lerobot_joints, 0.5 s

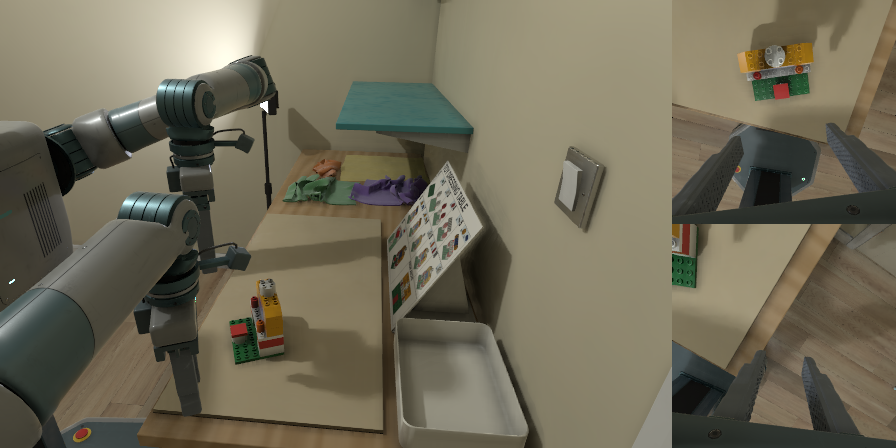R joints 93 49 -83 129 -82 96 -118, 463 -220 917, 0 0 -100, 32 -95 0, 44. L joints 110 19 -86 120 -69 89 -61, 433 12 1010, 1 0 -100, 31 -95 1, 100. Torso joints 602. Base. Camera 658 -642 1384, 1 90 -44, 100 0 2
{"right_j1.pos": 93.0, "right_j2.pos": 49.4, "right_j3.pos": -82.7, "right_j4.pos": 129.5, "right_j5.pos": -82.4, "right_j6.pos": 96.1, "right_j7.pos": -117.8, "right_grip.pos": 35, "left_j1.pos": 109.8, "left_j2.pos": 19.4, "left_j3.pos": -86.2, "left_j4.pos": 119.6, "left_j5.pos": -69.3, "left_j6.pos": 89.4, "left_j7.pos": -60.9, "left_grip.pos": 78, "t1.pos": 602.5, "forward.pos": 0.0, "left.pos": 0.0, "turn_left.pos": 0.0}

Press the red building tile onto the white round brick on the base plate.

{"right_j1.pos": 93.0, "right_j2.pos": 49.4, "right_j3.pos": -82.7, "right_j4.pos": 129.5, "right_j5.pos": -82.4, "right_j6.pos": 96.1, "right_j7.pos": -117.8, "right_grip.pos": 35, "left_j1.pos": 110.3, "left_j2.pos": 19.2, "left_j3.pos": -85.6, "left_j4.pos": 119.2, "left_j5.pos": -68.3, "left_j6.pos": 89.9, "left_j7.pos": -60.9, "left_grip.pos": 78, "t1.pos": 602.5, "forward.pos": 0.0, "left.pos": 0.0, "turn_left.pos": 0.0}
